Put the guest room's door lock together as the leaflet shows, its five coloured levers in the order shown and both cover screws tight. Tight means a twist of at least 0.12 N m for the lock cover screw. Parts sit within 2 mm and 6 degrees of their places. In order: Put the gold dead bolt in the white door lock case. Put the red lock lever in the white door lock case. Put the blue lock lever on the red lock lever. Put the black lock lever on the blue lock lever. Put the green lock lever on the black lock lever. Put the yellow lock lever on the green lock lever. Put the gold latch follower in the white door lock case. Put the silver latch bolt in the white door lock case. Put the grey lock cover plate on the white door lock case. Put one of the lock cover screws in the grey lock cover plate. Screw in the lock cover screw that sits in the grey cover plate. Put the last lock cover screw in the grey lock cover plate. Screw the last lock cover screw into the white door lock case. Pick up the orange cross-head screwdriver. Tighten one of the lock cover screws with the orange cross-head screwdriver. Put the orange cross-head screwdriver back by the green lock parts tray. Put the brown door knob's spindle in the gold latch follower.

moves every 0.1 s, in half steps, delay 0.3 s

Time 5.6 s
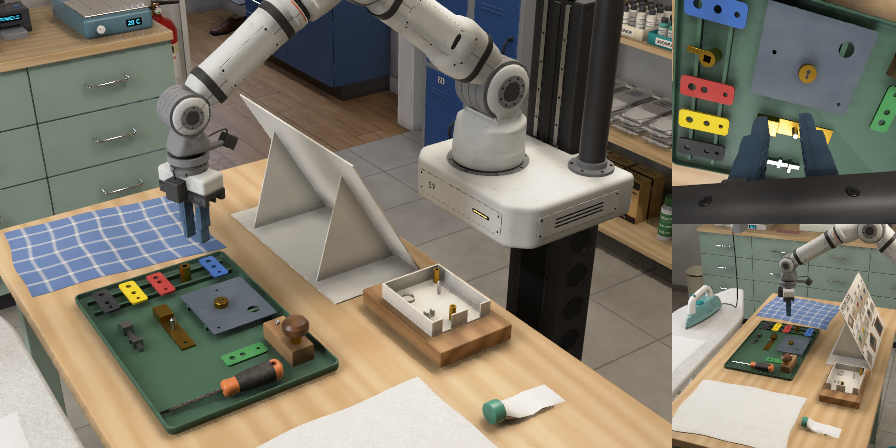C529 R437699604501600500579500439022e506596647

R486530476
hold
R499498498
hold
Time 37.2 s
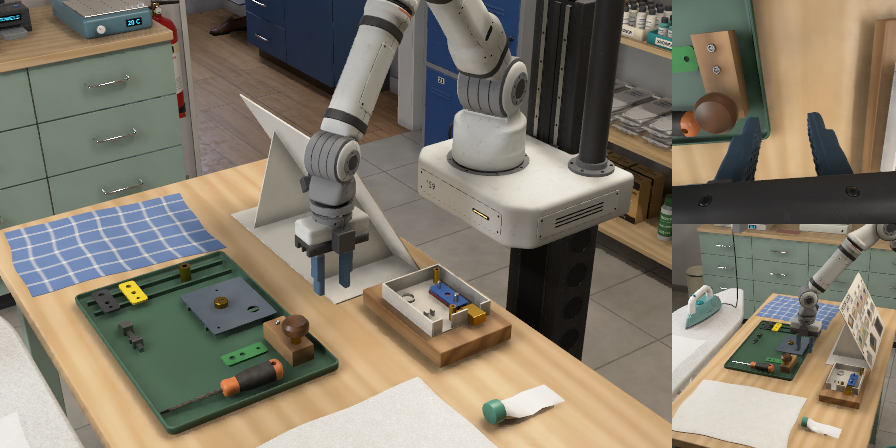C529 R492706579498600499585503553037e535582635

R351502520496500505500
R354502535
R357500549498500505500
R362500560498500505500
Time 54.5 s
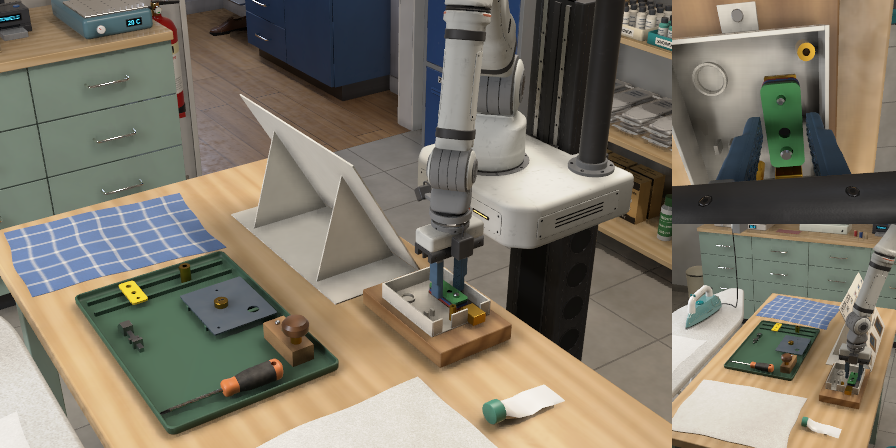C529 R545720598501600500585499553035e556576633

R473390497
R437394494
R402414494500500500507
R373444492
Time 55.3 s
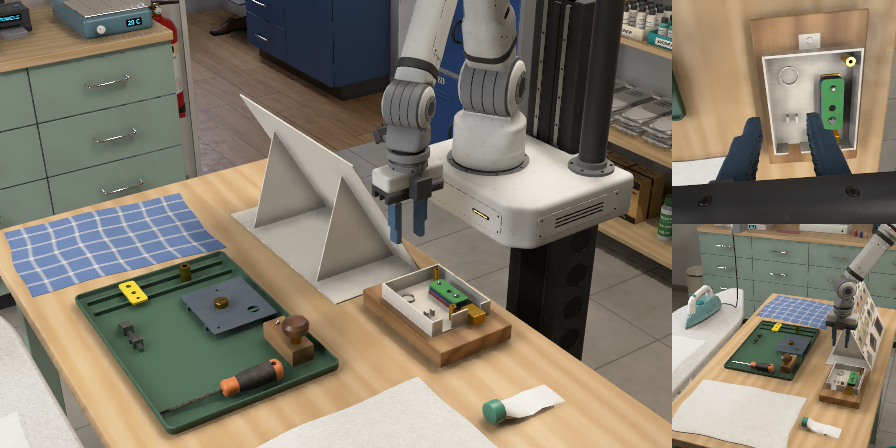C529 R524691596501600500585499553040e556565654

R353502501
R354502507
R354502514
R355502520
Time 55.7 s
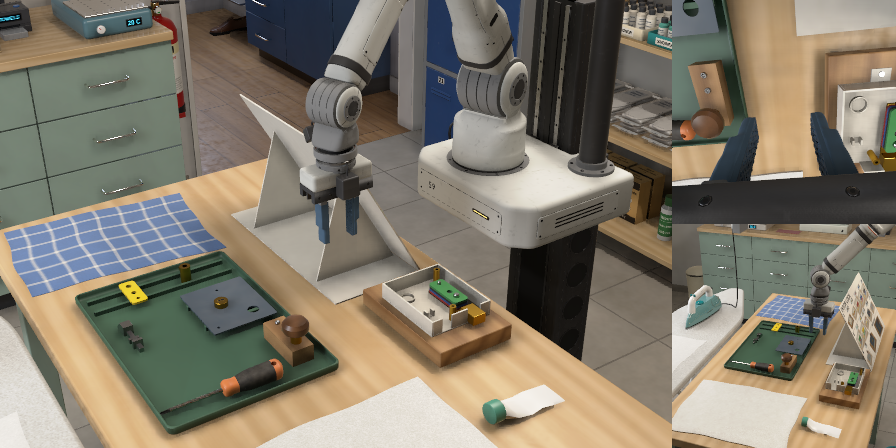C529 R495690594501600500584499553042e542571650

R356502526
R358502533
R361502540
R363502546
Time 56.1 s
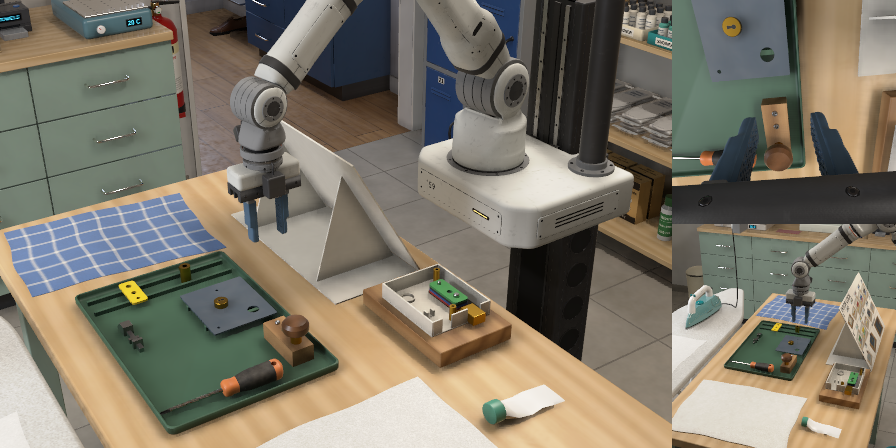C529 R466690597501600500584499553042e527579647

R365506549
R366514551500500504500
R372532550
R383558546
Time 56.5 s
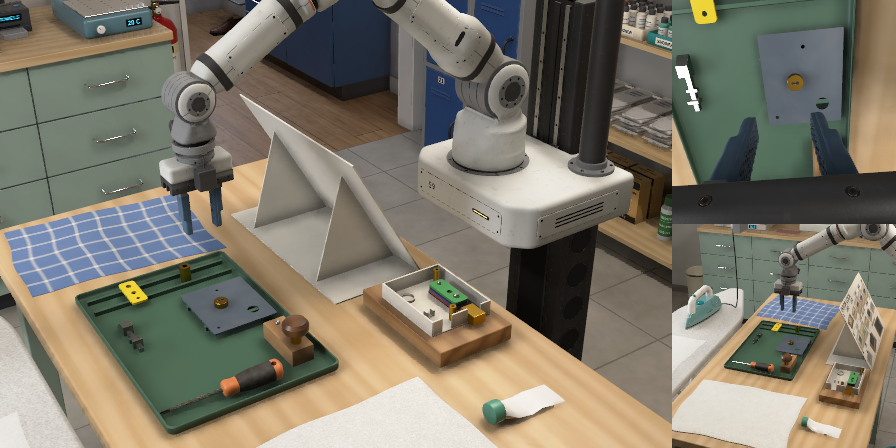C529 R438690605501600500584499553042e511590649

R401586540
R426610528
R453618518
R477600508
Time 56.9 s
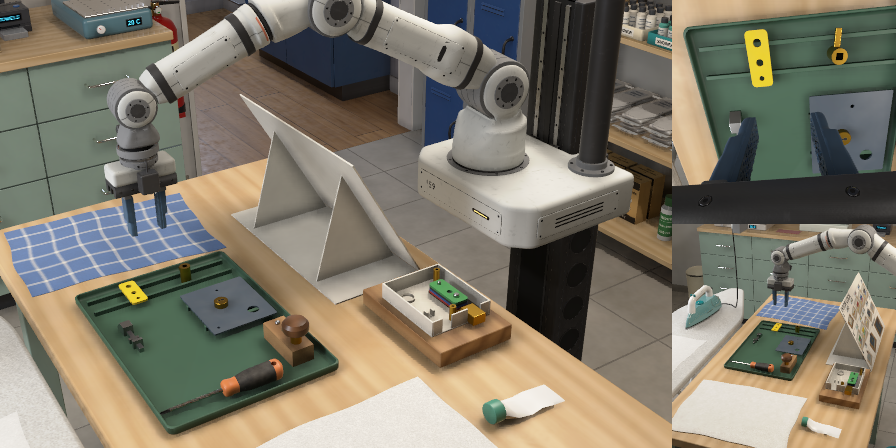C529 R413698614500600500584500553042e495607651

R492570502
R500534500
hold
hold
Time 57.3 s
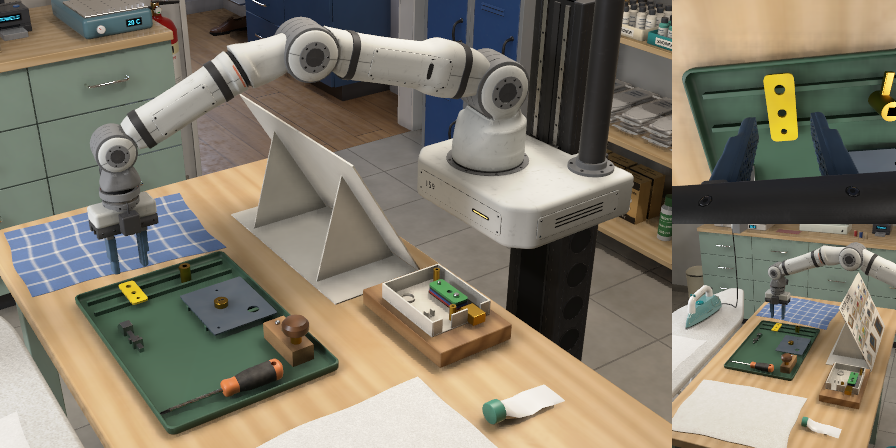C529 R404719618500600500584500554042e485627652

hold
hold
R502514492
R505530488
R505542488
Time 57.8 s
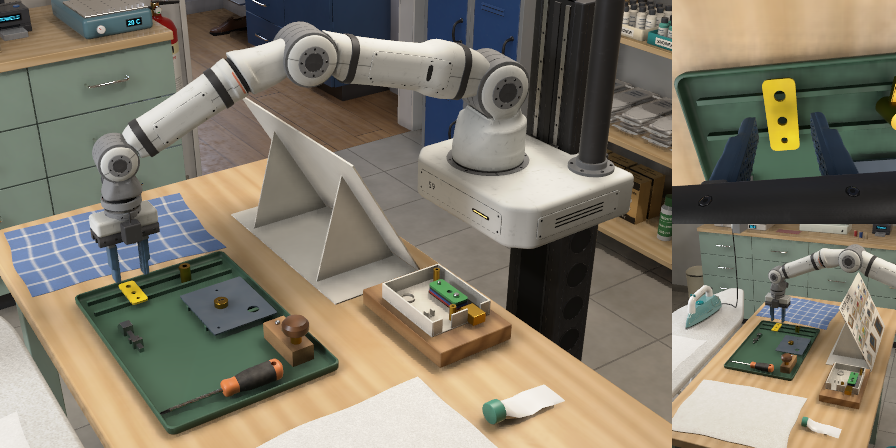C529 R404722617500600500585500553042e484630651

R502538495
R501524497
hold
hold
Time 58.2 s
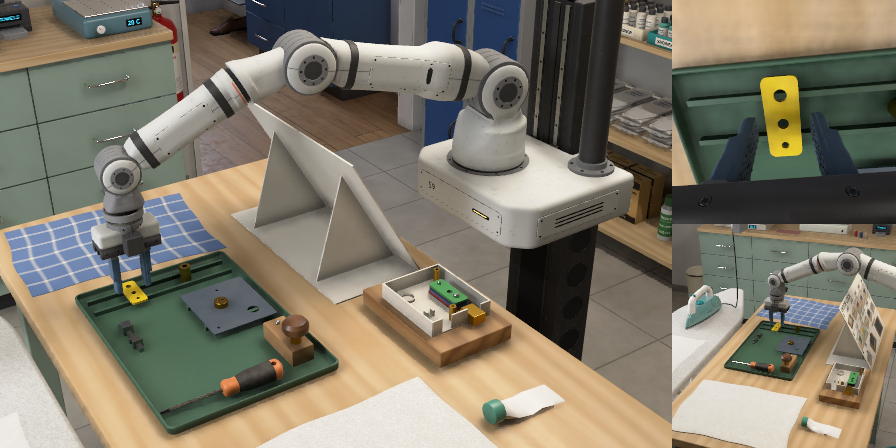C529 R405728616500600500585500553042e484633650

R501500502500500500478
hold
R500500500
hold
hold
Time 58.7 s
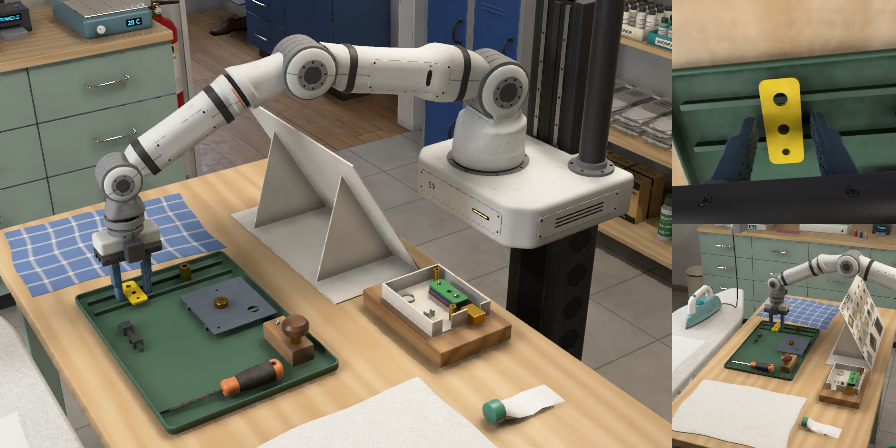C529 R405730615500600500585500553042e483635650

hold
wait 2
R502474499500504500500
R507446496500514500500
R527414482500528500500
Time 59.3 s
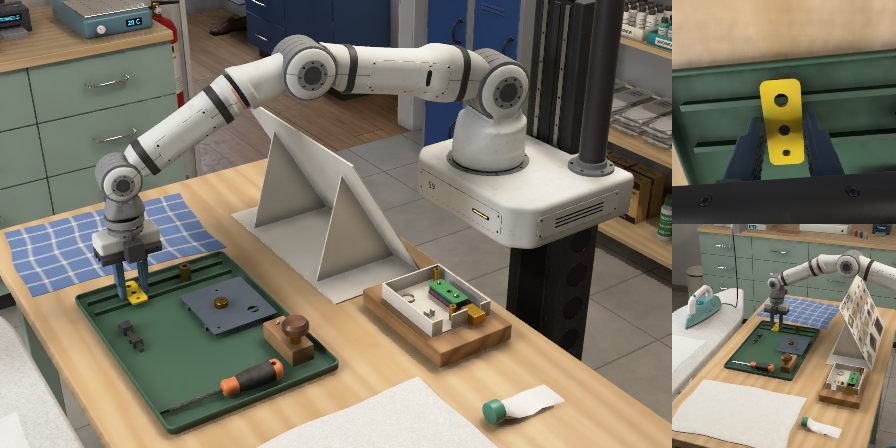C529 R405730615500600500585500553029e483635650

R552400466499544498500
R580410443499556498500
R599434432499564498500
R612464422501572497500
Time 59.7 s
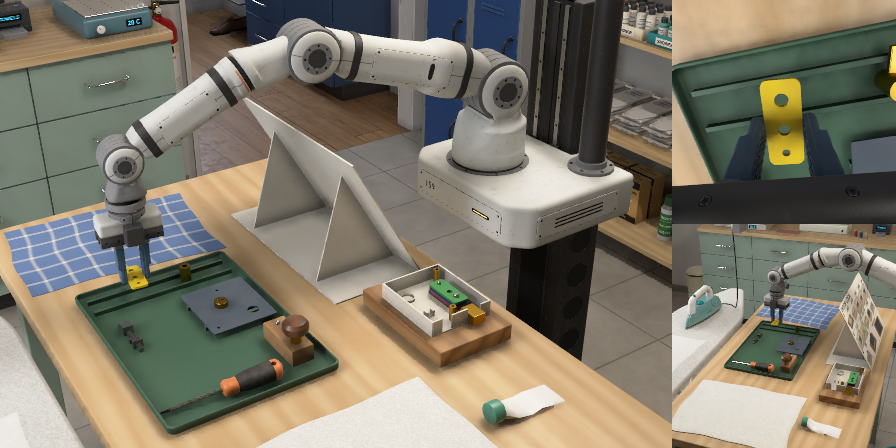C529 R408718613499600500591501542029e486627650

R616480420499578498500
R619492421499584498500
R620496423499586498500
R624498427499590498500
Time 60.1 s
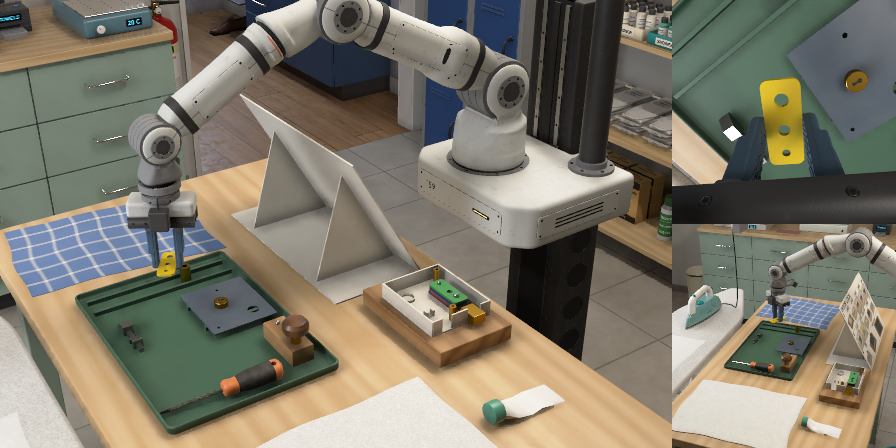C529 R428707599500600500600500496029e498608644

R627500437499594498500
R634498452499596498500
R638498468499596498500
R641498482499594498500
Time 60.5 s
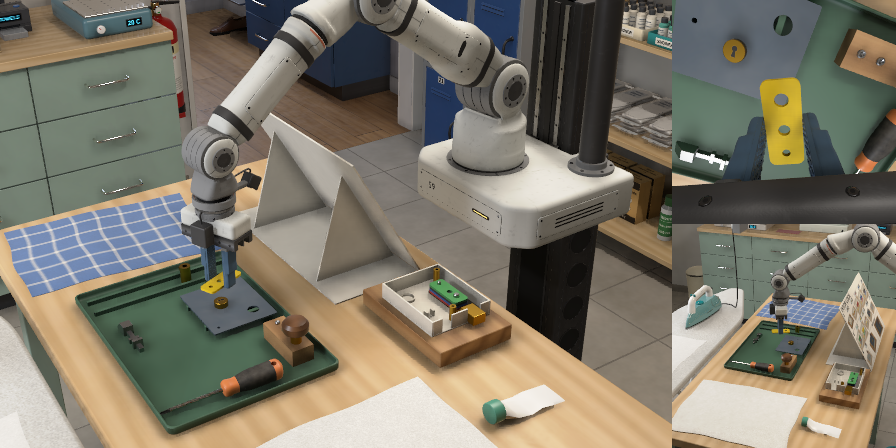C529 R453706584499600500579501439029e511598637

R641500498499594498500
R641500514499592498500
R639498527499590498500
R638498537501586497500
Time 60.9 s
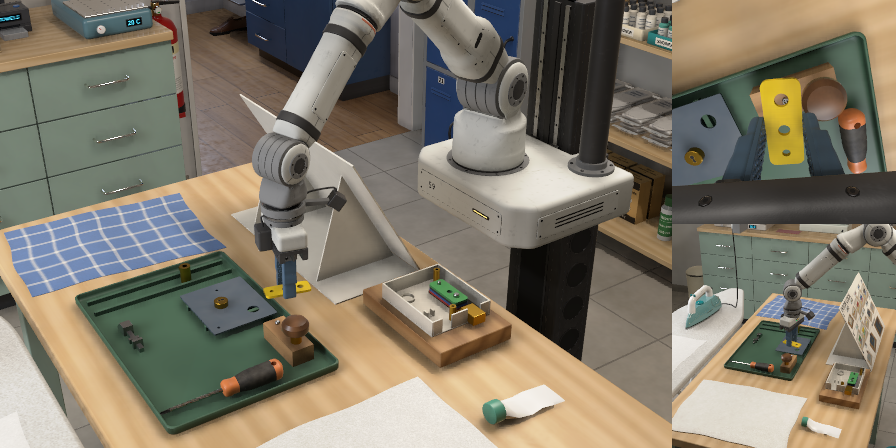C529 R481706579499600500524501403029e525589633

R635500543501582497500
R634504546501578497500
R634508546499572498500
R631518545499564498500
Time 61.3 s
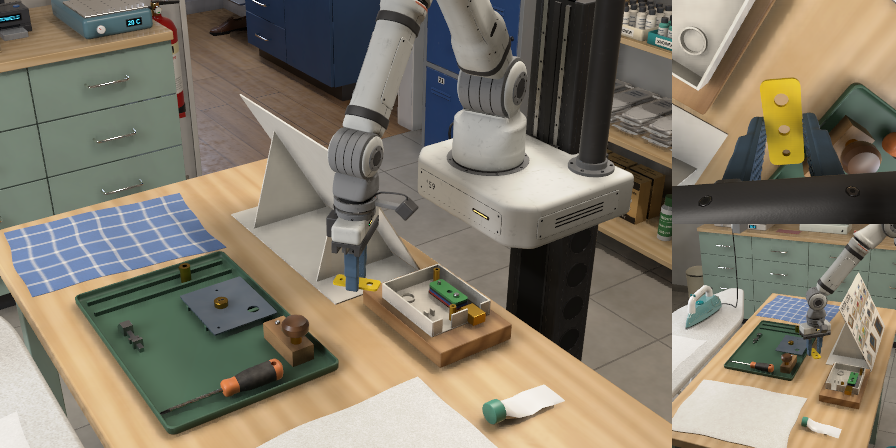C529 R509706585500600501463501407029e540579636

R622528541499554498500
R588540530501538497500
R549542518501524497500
R517530506
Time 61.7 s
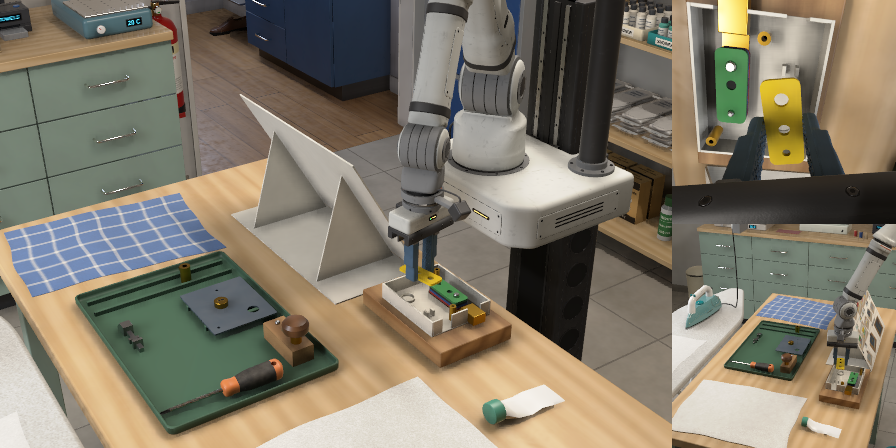C529 R536709594500600501424500435029e553572641

R505512502499504498500
hold
hold
hold
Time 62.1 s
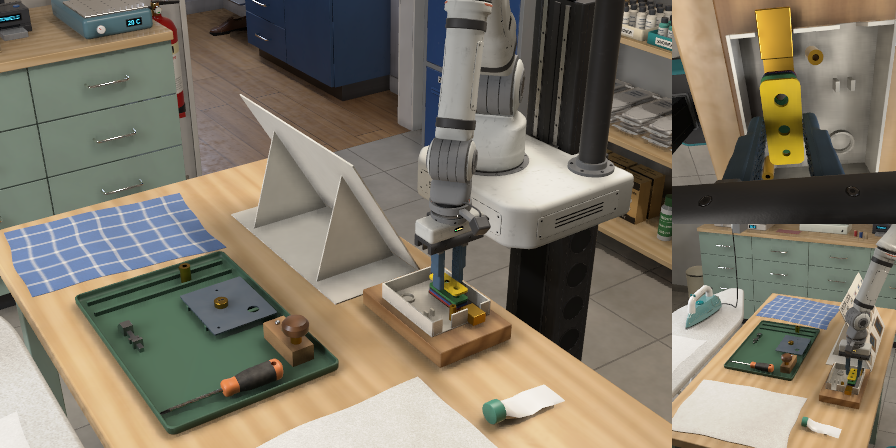C529 R545716598501600501415501447029e557573637

hold
R500500500
R498504501
R498508501
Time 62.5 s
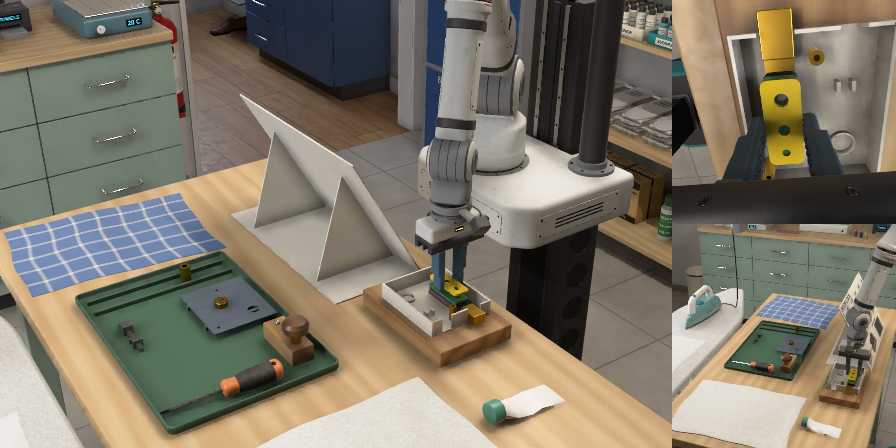C529 R545715598501600500415501447029e557573637

R498510501
R501508502
R501508502
R500508500
R500508500
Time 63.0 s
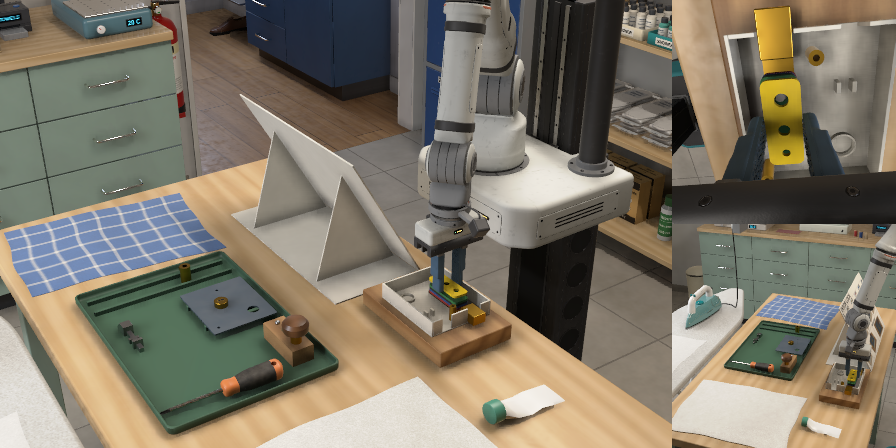C529 R545717598501600500415501447029e556574636

R500506500
hold
hold
R500500500
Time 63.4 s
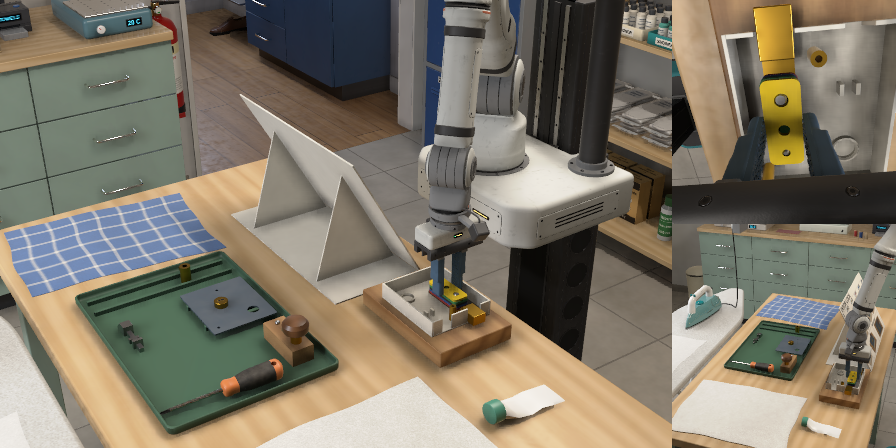C529 R545719598501600501415501447029e556575634

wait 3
R500500500500500500514
R500500500500500500506
hold
hold
R498492501
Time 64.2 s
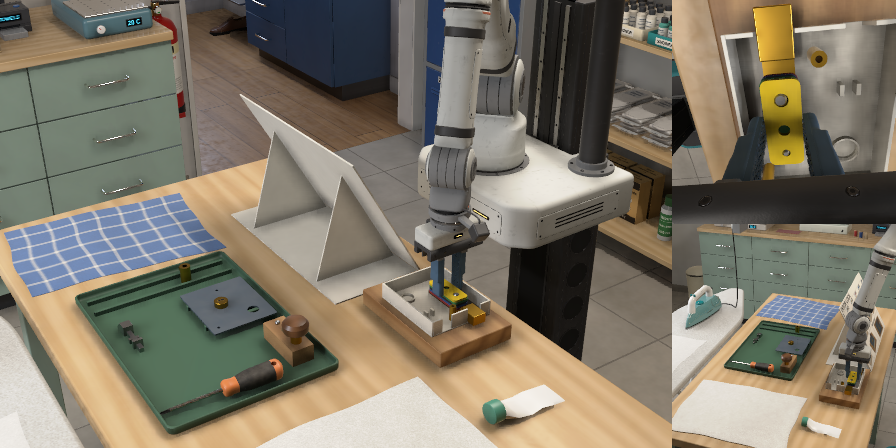C529 R545719598501600501415501447029e556575634

R493474499
R473462492500504500500
R429462480500508500500
R388474469500510500496
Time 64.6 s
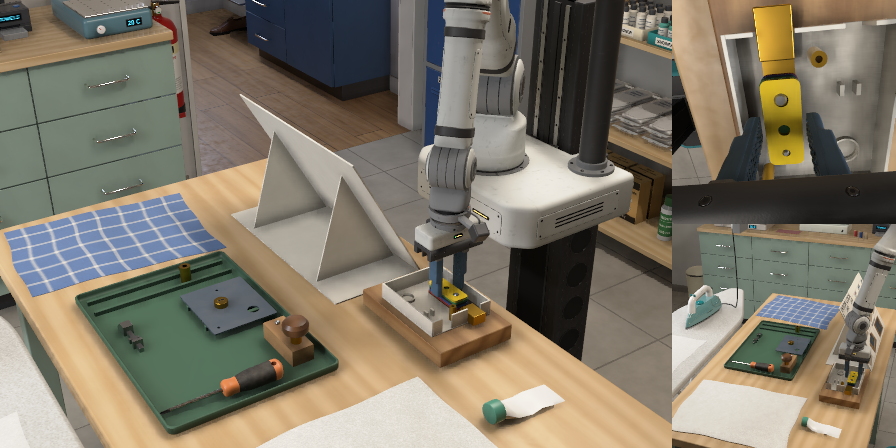C529 R545718598501600501415501447035e556575634

R366488463501514502500
R364498462501516502500
R364506462499518503507
R361510466499520503500
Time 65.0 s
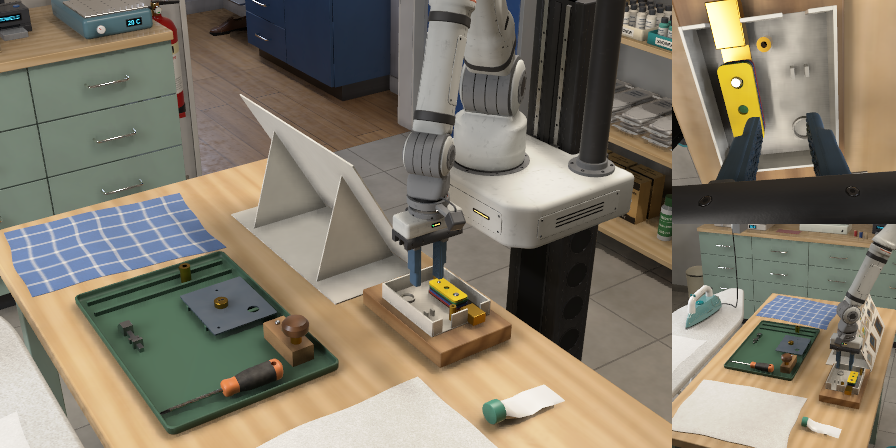C529 R532711594501600500413501451035e551574639

R357512475499520503500
R358510489500520500500
R359510507500522500500
R362512528499522503500
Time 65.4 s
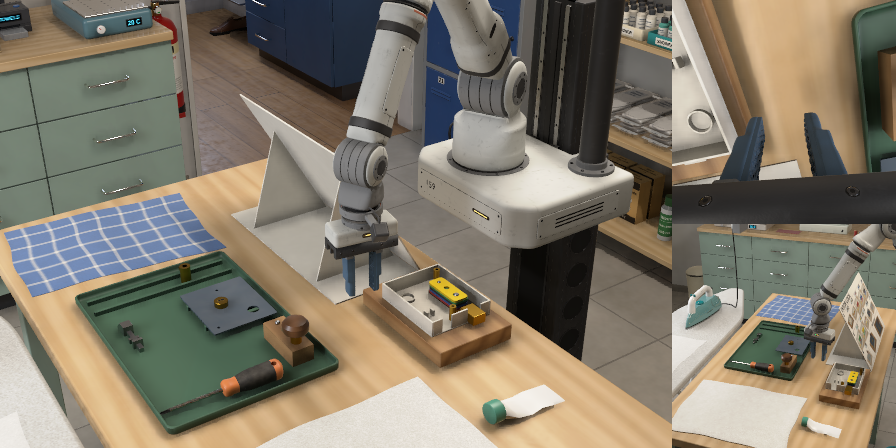C529 R505712586501600500408501462032e537581635

R367512550499522503500
R376512568499522503500
R383510582499522503500
R394510593501520502500
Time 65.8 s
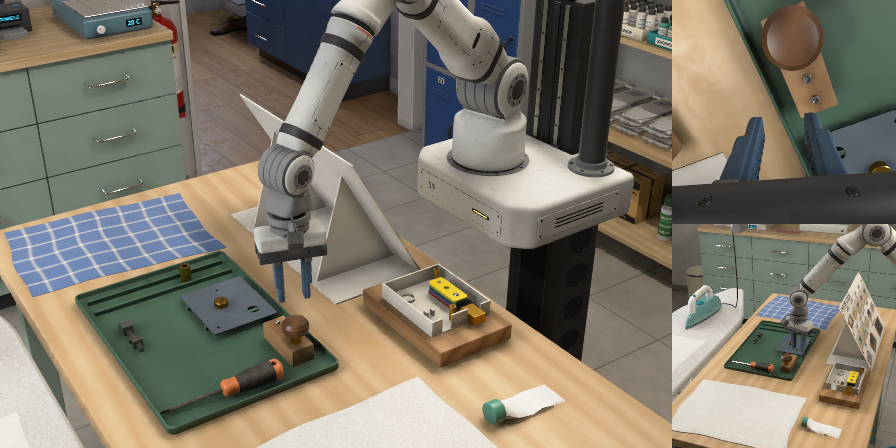C529 R473715588501600500403501478032e518592636

R398510599501518502500
R401510600501516502500
R401510600501514502500
R411508590500512500500
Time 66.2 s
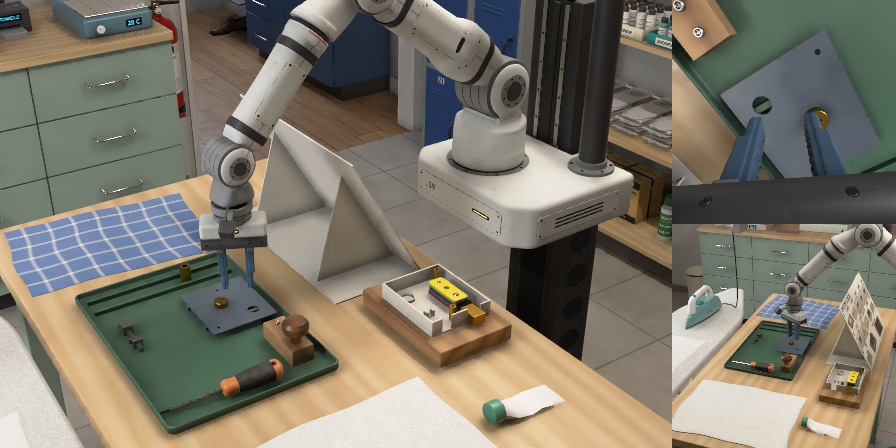C529 R452716602500600500400500491032e509596643

R430506572500510500500
R455504546
R480502521501502502500
hold
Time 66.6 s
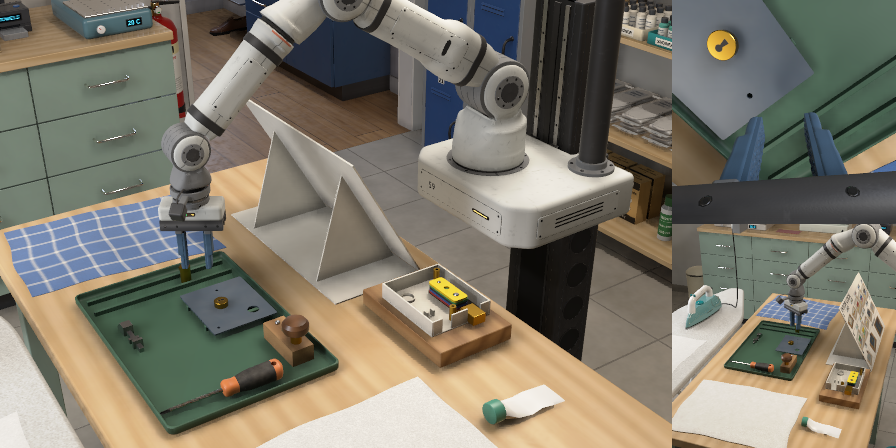C529 R432719622501600500400501501032e498602653

hold
hold
R501514506500504500500
R502528512500506500500
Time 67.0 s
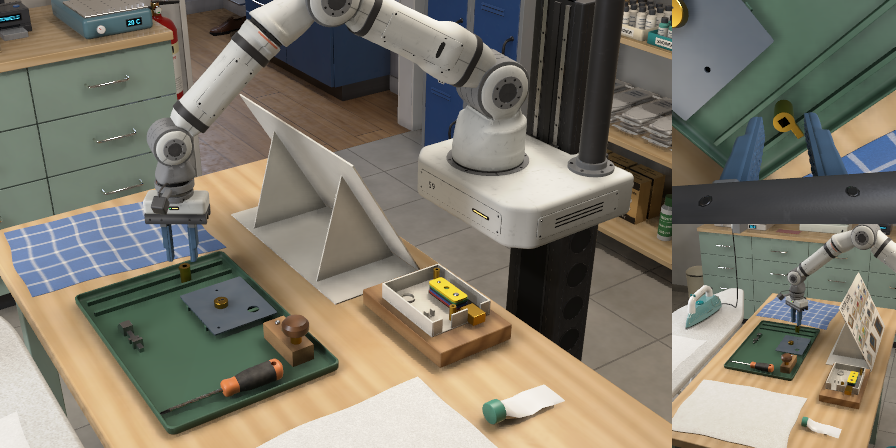C529 R426719628500600500400500504032e495604656

R502540512500506500500
R500538504
R501526502
hold
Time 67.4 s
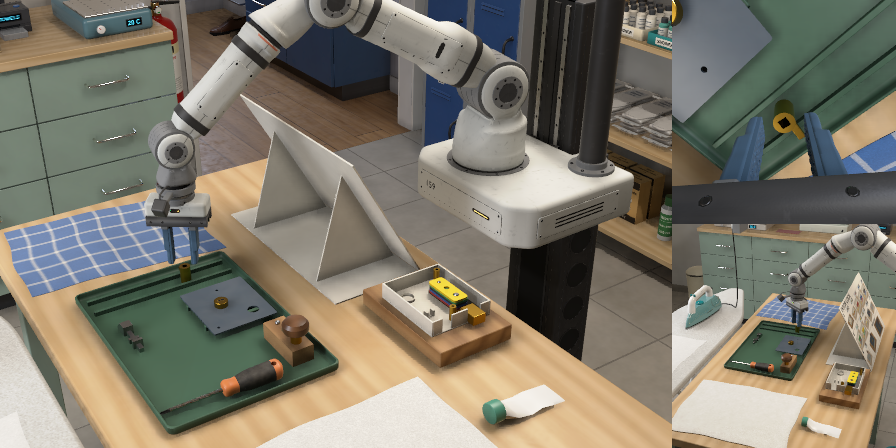C529 R427722629500600500400500506032e494605656

hold
R502500499500500500478
hold
R500500500
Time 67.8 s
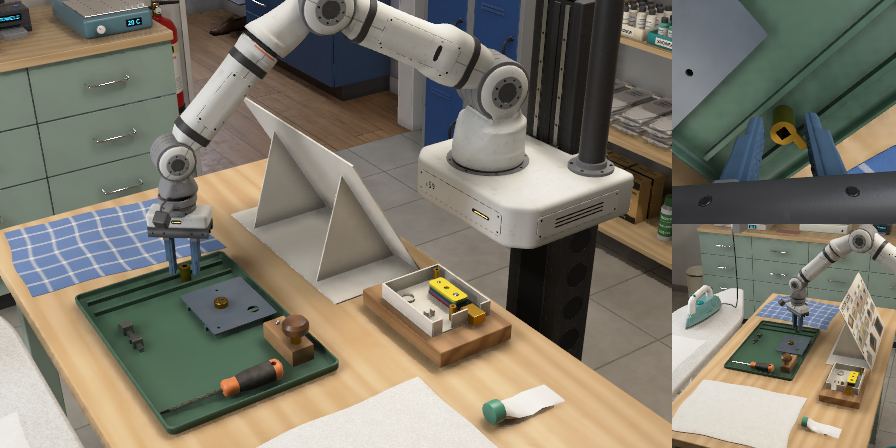C529 R426727629500600500400500507032e492608656

hold
hold
hold
hold
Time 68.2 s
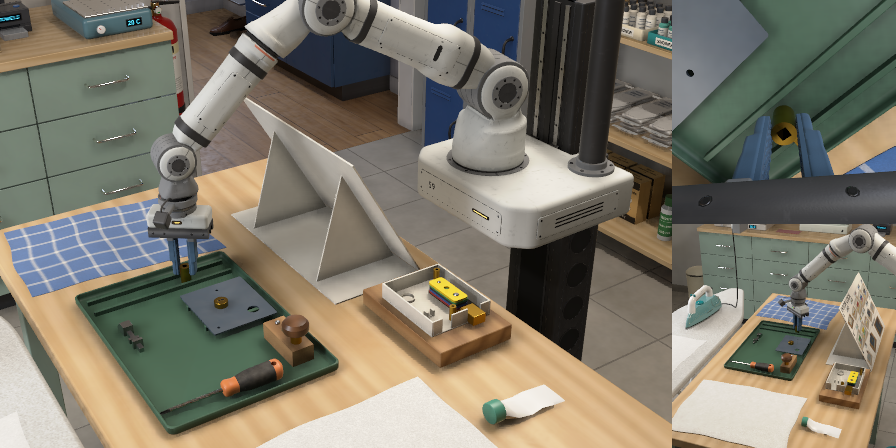C529 R427727629500600500400500507019e492608656

hold
R500474500
R502446499500496500500
R506406494500480500500
R514382488500462500500
R527374466500444500500
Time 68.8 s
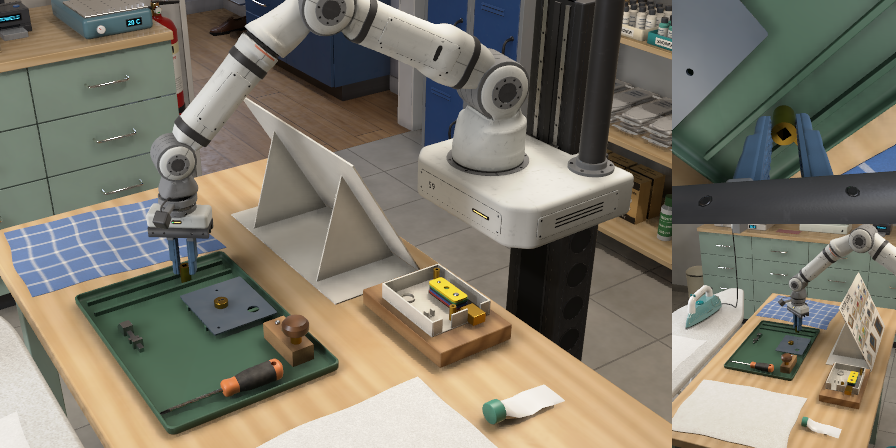C529 R426726629500600500400500507019e493607656

R546386444500432500500
R565416420502420499500
R578446403502414499500
R583476395500408500500
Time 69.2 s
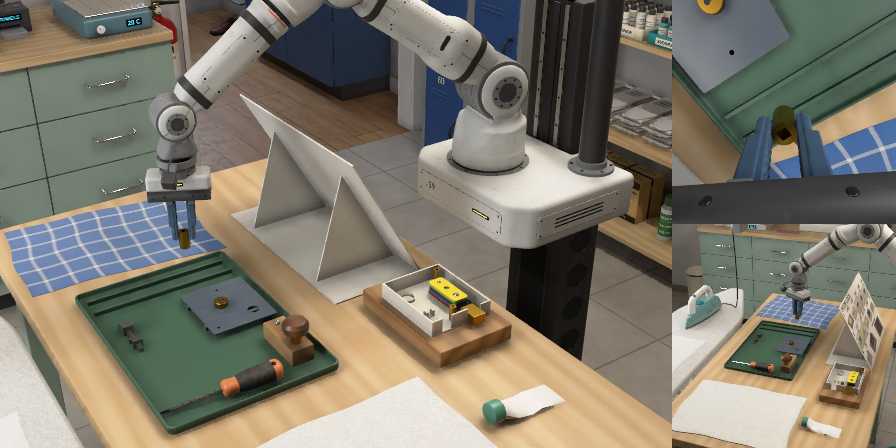C529 R429705626500600500401500484019e501595657

R583490395500406500500
R585500403500406500500
R589500413500406500500
R597500429500406500500
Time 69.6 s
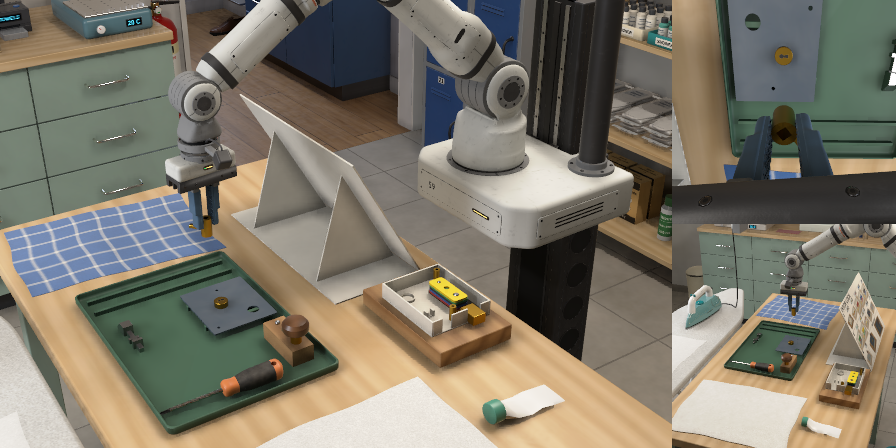C529 R444692608500600500428500431019e513587651

R605498442500406500500
R614498463500406500500
R619498483500406500500
R623498506502406499500
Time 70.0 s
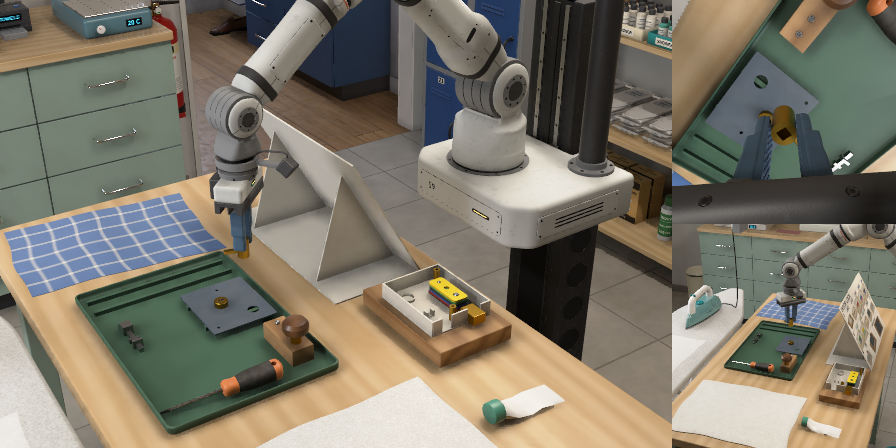C529 R462692591500600500486500401019e522585643

R627500522502406499500
R631502532502406499500
R632504538502408499500
R631518540502412499500
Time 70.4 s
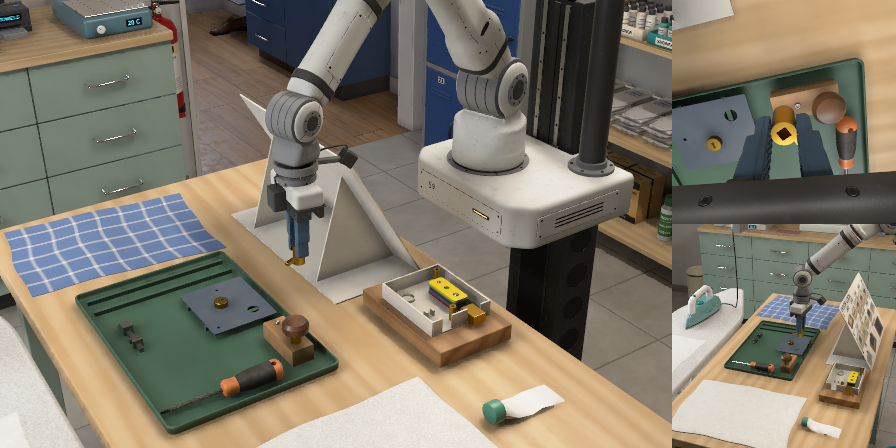C529 R486692586499600500550500413019e534577643

R623540538502420499500
R599574529502430499500
R569598521499442498500
R536594511499464498500
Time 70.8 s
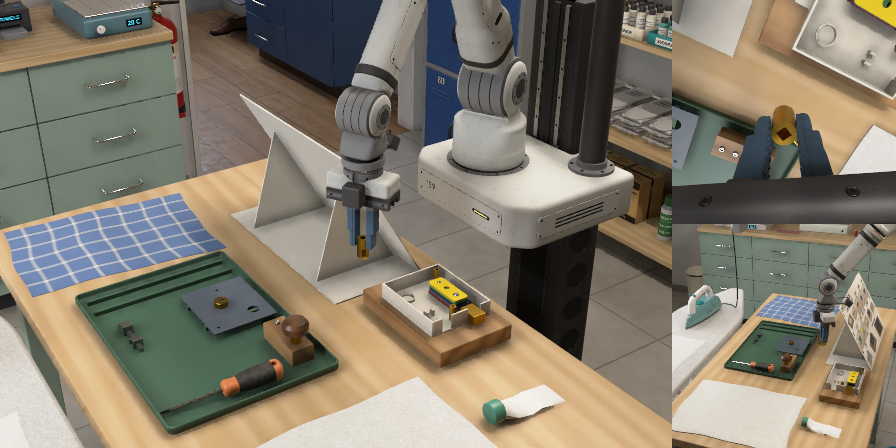C529 R512694594499600500592501461019e548569649

R512570505500484500500
R501536502500494500500
hold
R500500500
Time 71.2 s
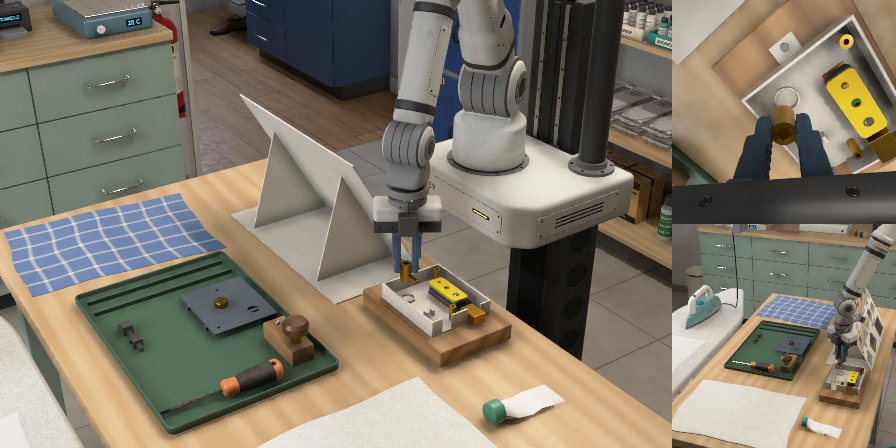C529 R528711599500600500600500501019e549572642

hold
hold
R500500500
R503502501
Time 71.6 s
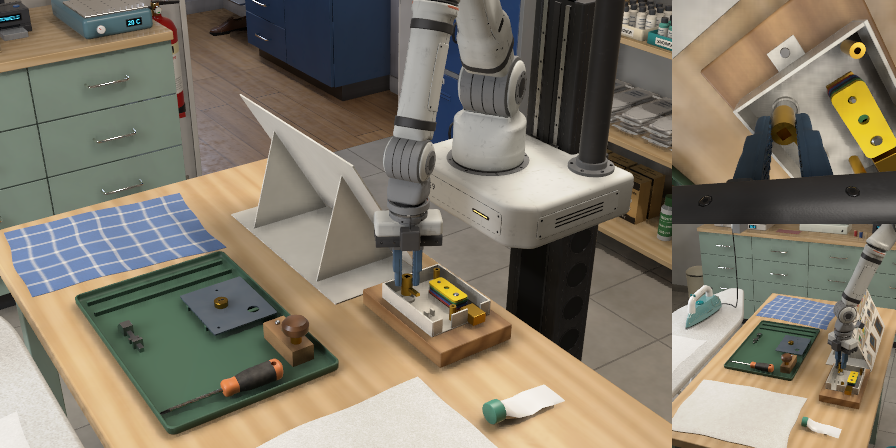C529 R528716599500600500600500504019e548575638

R503506501
R503508501
R500508500
R500508500
